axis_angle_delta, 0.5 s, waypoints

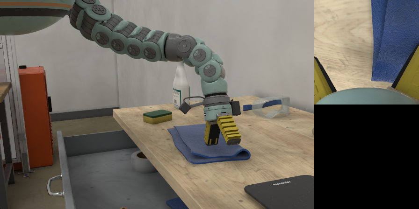R 204 -469 946, -23 -21 -95, 69 65 -31, 87. Camera -608 -718 1233, 86 46 -21, 46 -89 -3

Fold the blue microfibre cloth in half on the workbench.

position: 0.3 0.1 5.4; rotation: 0.58 -0.81 0.08 0.1
